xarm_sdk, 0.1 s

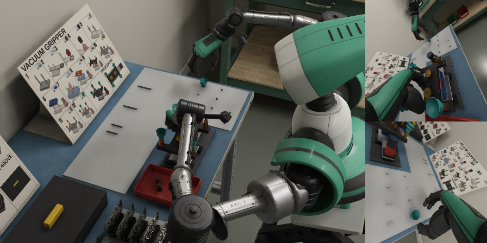R 506 -355 70, 7 -8 -99, 70 71 0, 44, tips 15 18 124, 23 77 125, 6 76 125, -10 40 66, -21 39 59. L 437 45 108, 15 7 -99, -43 90 0, 23, tips 15 -28 124, 24 -66 125, 6 -66 125, -10 -40 66, -22 -39 59. Base. Camera 28 1088 1169, 27 -70 -66, -93 -37 0
right.set_servo_cartesian([505.8, -355.4, 70.2, -179.7, 6.2, 135.4])
right.set_gripper_position(388)
right.move_thumb(15.4, 17.5, 123.9)
right.move_index(23.4, 76.5, 125.2)
right.move_middle(6.0, 76.1, 125.2)
right.move_ring(-9.5, 40.1, 66.2)
right.move_little(-21.3, 39.5, 59.5)
left.set_servo_cartesian([436.9, 44.6, 108.1, -180.0, 9.2, -154.7])
left.set_gripper_position(205)
left.move_thumb(15.2, -27.9, 124.0)
left.move_index(23.7, -66.1, 125.2)
left.move_middle(6.5, -65.9, 125.1)
left.move_ring(-9.6, -40.0, 65.8)
left.move_little(-21.6, -38.8, 59.2)
base.move(0.0, 0.0, 0.0)

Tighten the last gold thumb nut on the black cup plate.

right.set_servo_cartesian([505.9, -355.2, 70.3, -179.7, 6.3, 135.4])
right.set_gripper_position(390)
right.move_thumb(15.3, 18.1, 123.9)
right.move_index(23.3, 76.6, 125.1)
right.move_middle(6.8, 75.8, 125.1)
right.move_ring(-9.5, 40.1, 66.3)
right.move_little(-21.5, 39.2, 58.9)
left.set_servo_cartesian([436.8, 45.4, 107.7, -180.0, 9.2, -155.2])
left.set_gripper_position(190)
left.move_thumb(15.2, -29.9, 124.0)
left.move_index(22.7, -66.1, 125.2)
left.move_middle(6.5, -64.1, 124.8)
left.move_ring(-9.7, -40.2, 66.4)
left.move_little(-21.4, -38.7, 59.6)
base.move(0.0, 0.1, 0.0)
